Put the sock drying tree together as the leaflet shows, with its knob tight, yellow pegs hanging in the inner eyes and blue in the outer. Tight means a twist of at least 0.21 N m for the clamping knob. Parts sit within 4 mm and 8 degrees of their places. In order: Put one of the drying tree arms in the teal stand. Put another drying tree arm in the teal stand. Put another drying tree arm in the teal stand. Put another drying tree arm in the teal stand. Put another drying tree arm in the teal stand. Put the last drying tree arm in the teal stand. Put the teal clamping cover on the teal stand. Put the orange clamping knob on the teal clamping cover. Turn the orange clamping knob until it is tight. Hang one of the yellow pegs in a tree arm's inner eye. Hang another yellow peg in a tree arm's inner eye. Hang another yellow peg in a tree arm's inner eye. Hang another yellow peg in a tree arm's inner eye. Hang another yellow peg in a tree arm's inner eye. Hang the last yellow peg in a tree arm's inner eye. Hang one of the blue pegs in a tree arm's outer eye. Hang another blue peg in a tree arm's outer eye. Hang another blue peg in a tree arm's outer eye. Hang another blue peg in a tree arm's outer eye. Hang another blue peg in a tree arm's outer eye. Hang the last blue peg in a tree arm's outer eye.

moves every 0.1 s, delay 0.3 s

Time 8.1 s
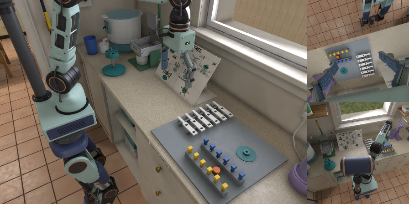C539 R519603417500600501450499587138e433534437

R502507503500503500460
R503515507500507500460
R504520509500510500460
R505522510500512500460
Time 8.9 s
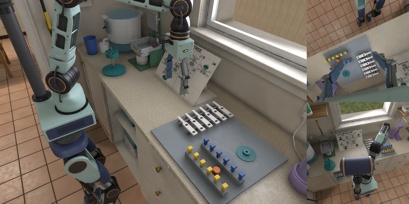C539 R521613421500600501465500594099e434535437

R505523510500517499500
R505523510500517500500
R505524511500517500500
R505524511500516500500
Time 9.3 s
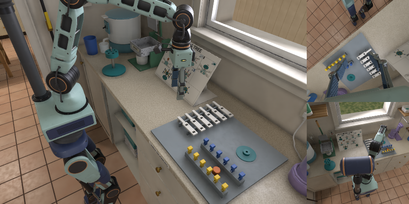C539 R523623426501600500490500599080e437536439

R505524511500515500500
R505524511500514499500
R505523511500513499500
R504521511500510500500
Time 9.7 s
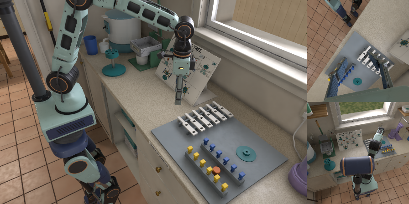C539 R525634430500600500515500599080e442537440

R503513507500506500500
R501504502
hold
hold
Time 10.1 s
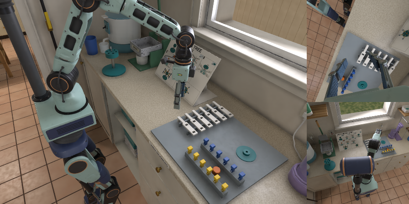C539 R527643435500600500532500595080e446540442

R502507504500504500460
R503515508500509500460
R504519510500512500460
R504519509500514500460
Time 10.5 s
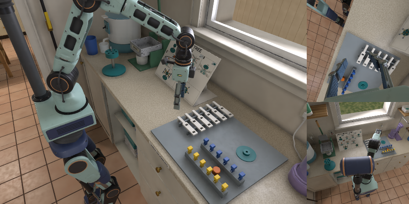C539 R528644435501600500534500594080e447540443

R504519509500516500470
R504519510500517499500
R504519510500518499500
R504518509500517499500
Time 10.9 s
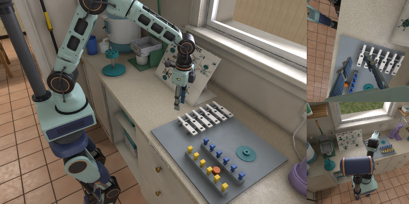C539 R529652439500600500551500586039e451542445

R503518509500516500500
R503518509500516500500
R504517508500514500500
R503516508500511500500
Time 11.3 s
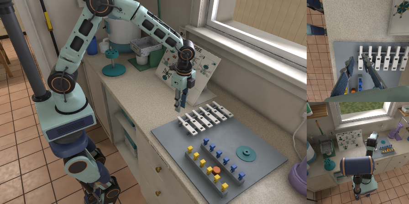C539 R531660443501600499572500569030e455545448

R503513507500509499500
R503511506500507499500
hold
hold
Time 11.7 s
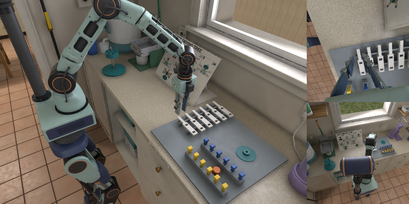C539 R532668447500600499584500554030e459549451

R500500500
hold
hold
hold
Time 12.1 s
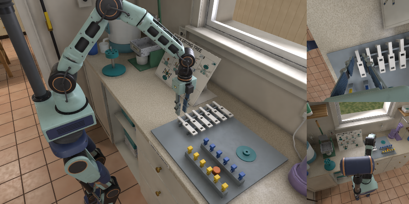C539 R533670448501600499587500550030e461550453

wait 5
R500505499
R500512499
R499516499
R499517499
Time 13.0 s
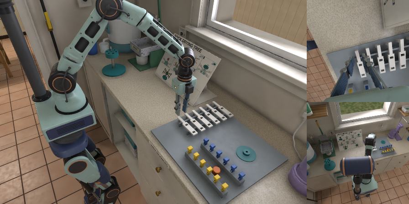C539 R533670448501600499587500550030e461550453

R500515498501501500500
R500514499
R500511499500500500500
R500507500
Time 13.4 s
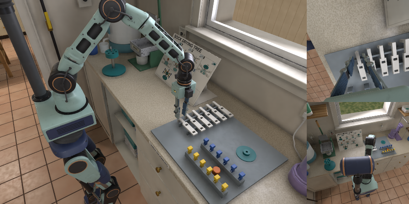C539 R533676447501600499587500550030e464552453

R500503500
hold
hold
R500500500500500500470
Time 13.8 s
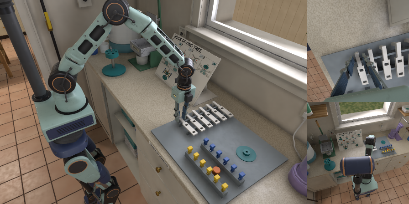C539 R533681447500600500587500549030e466555453

hold
R500501499
hold
hold
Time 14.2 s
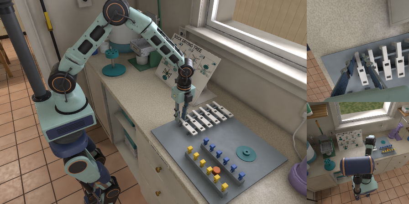C539 R533681447501600500587500549023e466555453

hold
hold
hold
R500494500
